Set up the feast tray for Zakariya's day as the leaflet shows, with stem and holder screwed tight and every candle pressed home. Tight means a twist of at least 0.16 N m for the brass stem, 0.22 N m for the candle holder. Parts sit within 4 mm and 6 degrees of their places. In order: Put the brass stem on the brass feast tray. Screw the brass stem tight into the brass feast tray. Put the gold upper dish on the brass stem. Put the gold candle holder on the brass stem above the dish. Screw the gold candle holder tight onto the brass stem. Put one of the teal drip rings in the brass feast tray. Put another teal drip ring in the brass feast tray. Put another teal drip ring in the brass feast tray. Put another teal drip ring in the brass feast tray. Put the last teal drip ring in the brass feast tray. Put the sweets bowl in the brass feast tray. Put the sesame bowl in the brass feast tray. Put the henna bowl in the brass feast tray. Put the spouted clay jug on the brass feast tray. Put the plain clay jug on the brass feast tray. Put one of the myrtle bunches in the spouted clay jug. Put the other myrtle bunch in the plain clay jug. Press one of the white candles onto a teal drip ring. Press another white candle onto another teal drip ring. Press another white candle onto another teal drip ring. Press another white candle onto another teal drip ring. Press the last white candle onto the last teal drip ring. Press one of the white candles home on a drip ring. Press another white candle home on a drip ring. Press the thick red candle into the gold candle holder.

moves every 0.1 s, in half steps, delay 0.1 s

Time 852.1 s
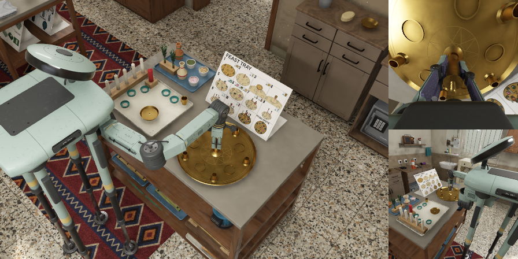C551 R539875530501600500517500598024e469818471

R500500500500502500540
R500500500500500500540
R500500500500500500540
R500500500500500500540
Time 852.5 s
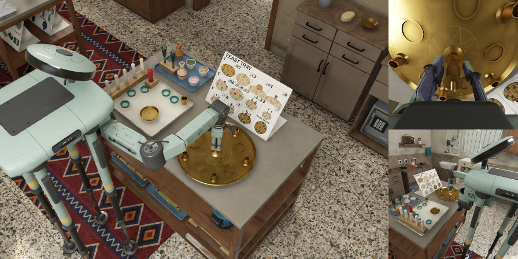C551 R539875530500600500518500598047e469818471

R500500500500500500540
R500500500500500500540
R500500500500500500538
hold
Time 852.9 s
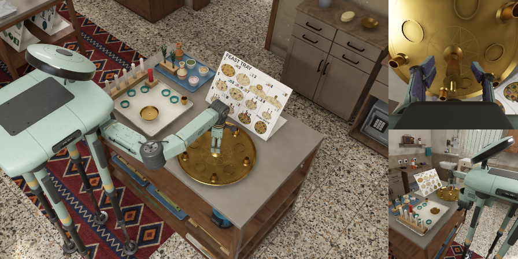C551 R539875530500600500518500598083e469818471

hold
hold
hold
hold
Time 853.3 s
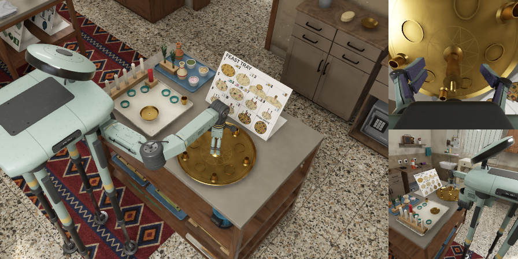C551 R539875530500600500518500598112e469818471

hold
R500496500
R500478500
R500456500
R500428500
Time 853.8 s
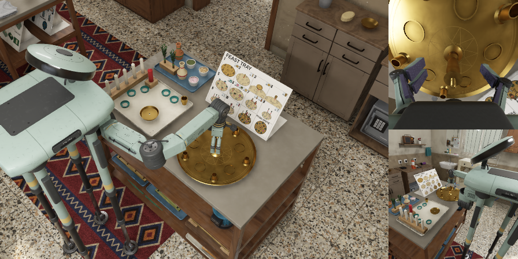C551 R539871530501600500518500598112e469817472

R500410502
R494412505500496500500
R481430513500488500500
R455454531500476502500
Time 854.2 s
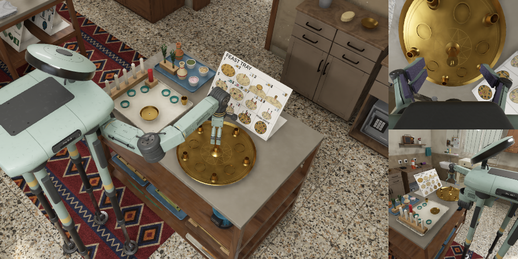C551 R538854531501600500516500599112e468808474

R430476551500464502500
R415494561500454500500
R408506565500452500500
R407516565500450502500
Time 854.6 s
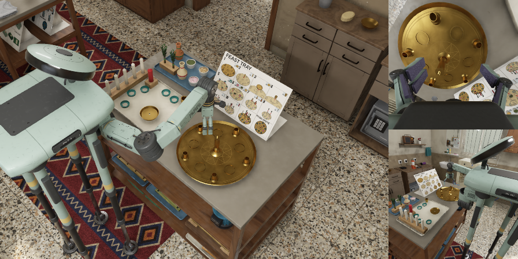C551 R522849541501600500488500599112e466805473

R408522565500452502500
R408524565502452502500e515520507
R408524565502452502500
R408526567500450502500
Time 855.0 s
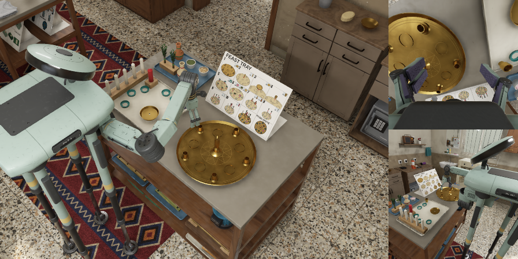C551 R503854555501600500453500589112e467807473

R413528563500452502500
R410530565502452502500
R413530563502454502500
R411532563500454502500
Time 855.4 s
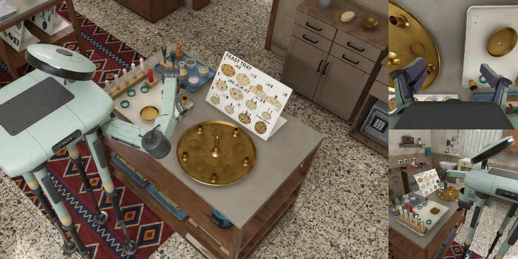C551 R484860569501600500425500566112e473809479

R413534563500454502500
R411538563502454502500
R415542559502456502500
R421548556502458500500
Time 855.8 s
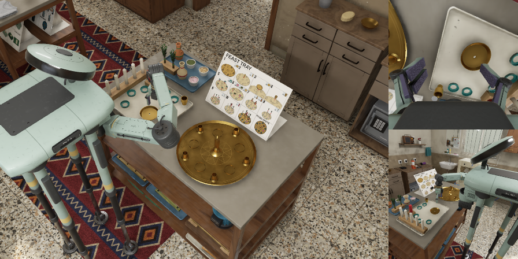C551 R465867582500600500407500537112e482810492

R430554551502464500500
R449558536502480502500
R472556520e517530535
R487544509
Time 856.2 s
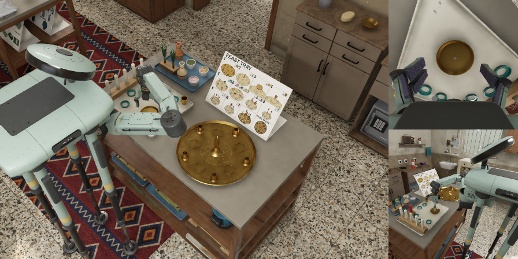C551 R451879592500600500401500517112e489813509

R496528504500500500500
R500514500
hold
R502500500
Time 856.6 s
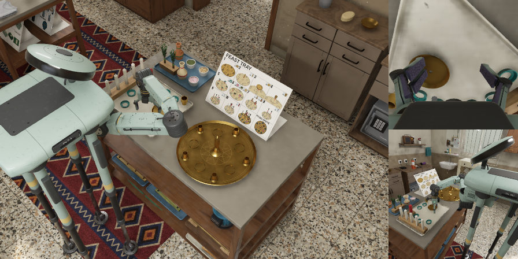C551 R450885592500600500401500517112e491817512

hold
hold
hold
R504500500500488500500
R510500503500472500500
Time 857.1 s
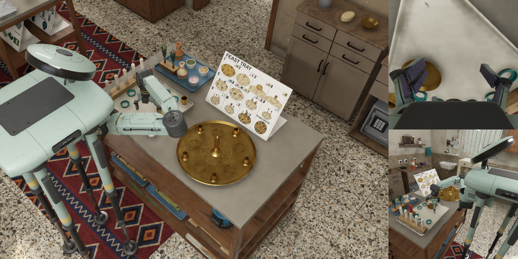C551 R451885592500600500401500517112e491817512

R518500505500454500500
R523500508502438500500
R525500508502430500500
R525500508500430500500
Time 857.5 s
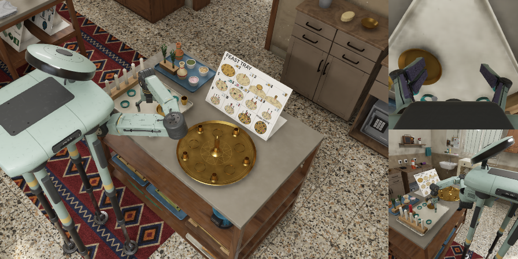C551 R454885593500600500401500485112e491820511

R527500508500430498500
R527502508500428498500
R527500508500428500500
R525500508500428500500
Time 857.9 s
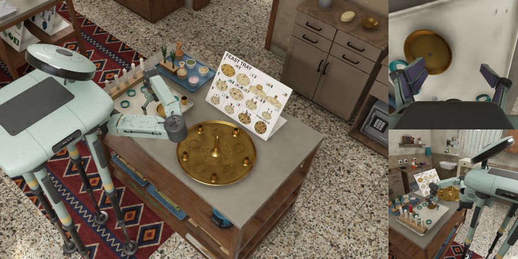C551 R460885595500600500422500437112e491823510

R526500506500432498500
R524500506500436498500
R520500506500446500500
R516500505500456500500
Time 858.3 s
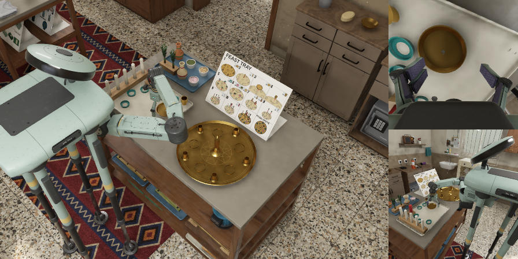C551 R465885597500600500463500407112e492826510

R512500505500470500500
R508500503500480500500
hold
R500500500500498498500
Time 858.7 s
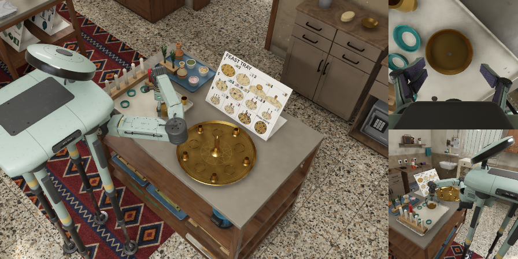C551 R468885598499600500487500401112e492828511

R500500500
hold
hold
R504500500500490500500
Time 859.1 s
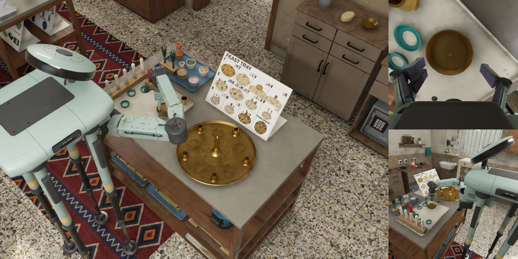C551 R468885598500600500488500401112e492827511

R508500503500478500500
R514500505500466500500
R516500505500460500500e502514502
R516500505500462500500
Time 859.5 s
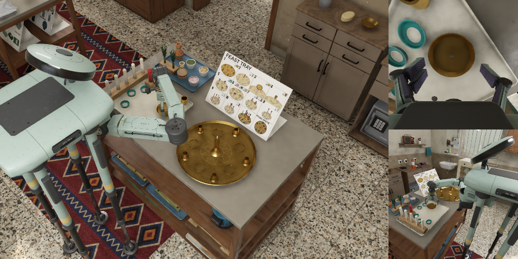C551 R470885598500600500507500400112e492828511

R512500505500468500500
R510500503500478500500
R506500500500486500500
hold
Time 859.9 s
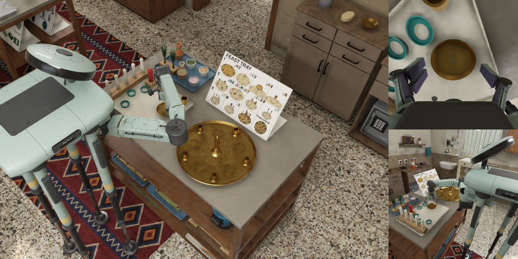C551 R472885599500600500528500404112e492830511

R500500500500498500500
hold
hold
R500514500
R500528500
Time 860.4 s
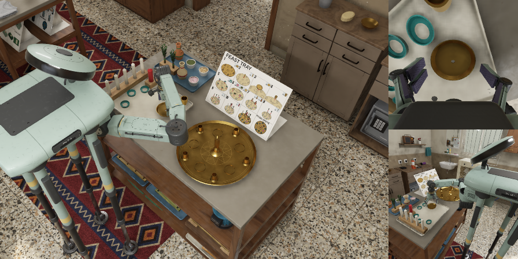C551 R473885599500600500530500405112e492830511

R500530500
R500522500
R500512500
hold
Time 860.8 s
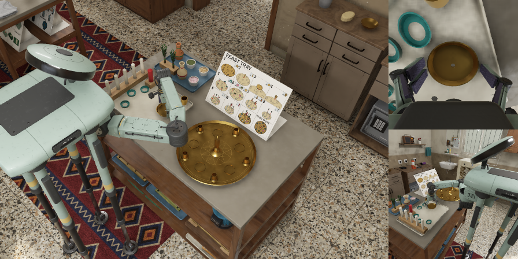C551 R473890599500600500530500405112e492833511

hold
R500500500500500498480
hold
hold
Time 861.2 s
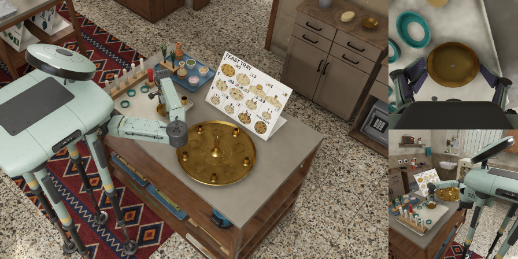C551 R473891599500600500530500405111e492833511

hold
hold
hold
R500496500
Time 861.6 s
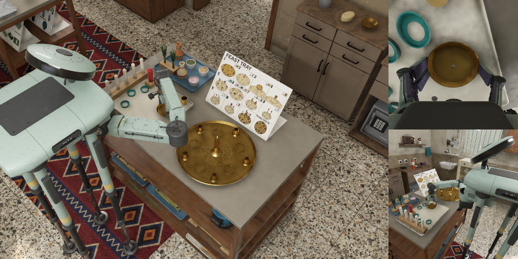C551 R473891599500600500530500405101e492833511

R500480500
R502460498
R509436493
R520424482
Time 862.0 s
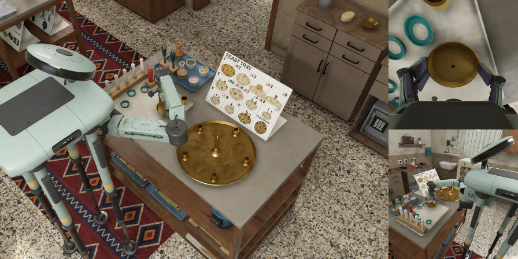C551 R473885599500600500530500405101e492831511

R537424463500504502500
R551432444500506502500
R561444435500506500500e467456431
R566452431498506500500e463452431
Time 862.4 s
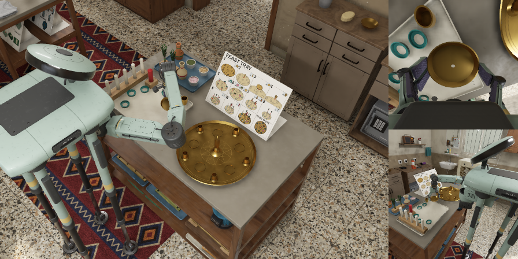C551 R482869589500600501527501404101e489824502

R568458431498506500500e465468437
R570462427500506500500e459460440
R570464427500508498500e458462446
R570464425498508498500e465478455
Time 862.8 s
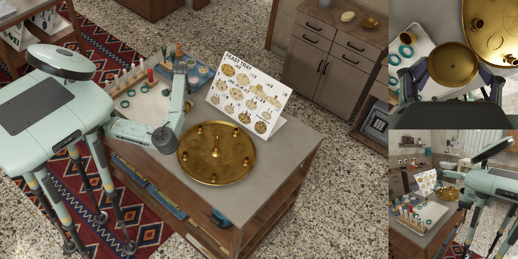C551 R496860574499600501523501403101e481815488

R570468425498506500500
R570470427498506500500
R572470426500506498500e468468473
R572470426500508498500e468462477
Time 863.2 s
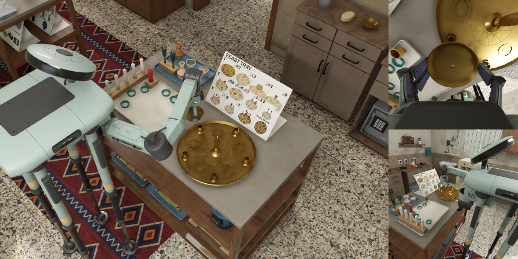C551 R511853558499600500518500402101e474813479

R572470424498508498500e479478484
R572474424498506500500e491496491
R570480425498506500500e494498496
R566486431500506498500
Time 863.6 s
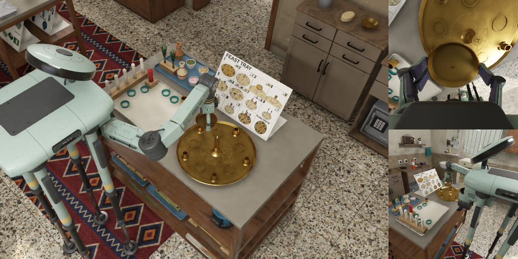C551 R527848542499600500513500401101e470808476

R557498440498506498500
R544512455
R526532476
R511544491
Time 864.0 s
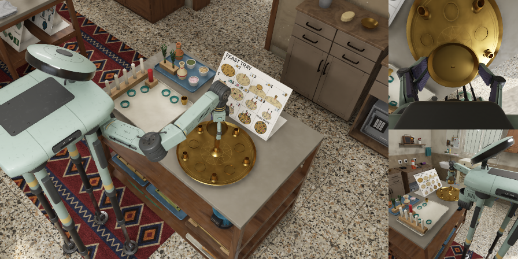C551 R538848530500600500510500400101e470809475

R502538498
R500526500
R500512502
R500504500
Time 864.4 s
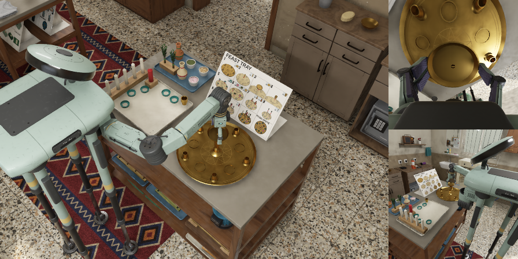C551 R539856529500600500510500401101e470813474

hold
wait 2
R498500502
hold
R500504500
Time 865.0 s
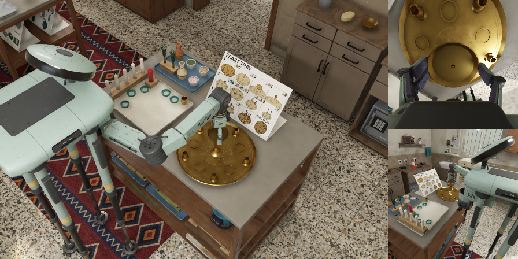C551 R538856530500600500510500400101e470813474

R500508498
R500510500
R498510500
R498512500
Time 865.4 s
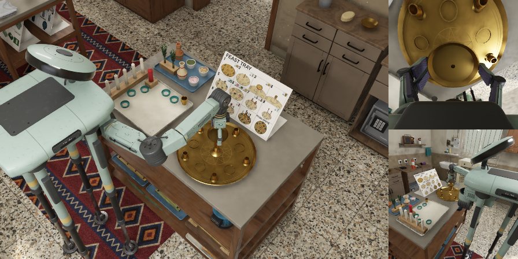C551 R538857529500600500510500400101e470814474

R500512500
R500512500
R500510502
R500510500
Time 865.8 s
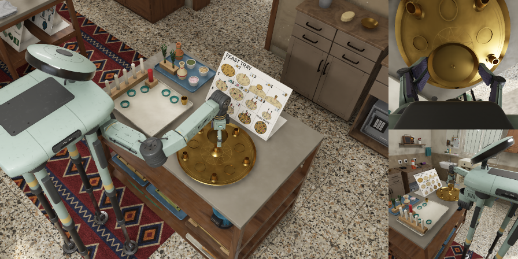C551 R538860529500600499510500400101e470815473

R500508500
hold
R500504500
hold
R500500500
hold
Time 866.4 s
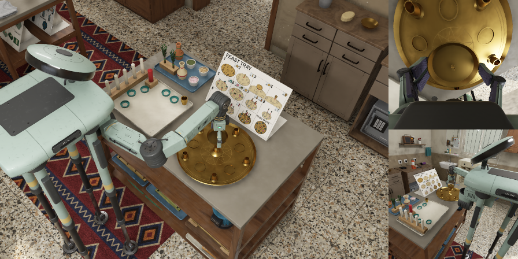C551 R538862530500600500510500400101e470816473

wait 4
R500500500500500500514
R500500500500500500510
hold
hold
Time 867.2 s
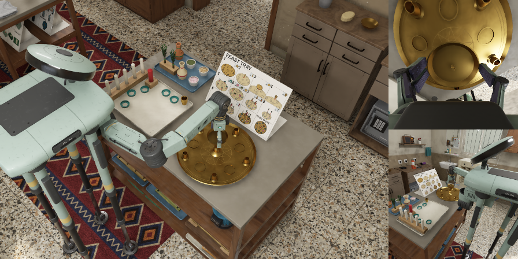C551 R538862530500600500510500400110e470816473

R500490500
R500472500
R498460506502500500500
R493456517
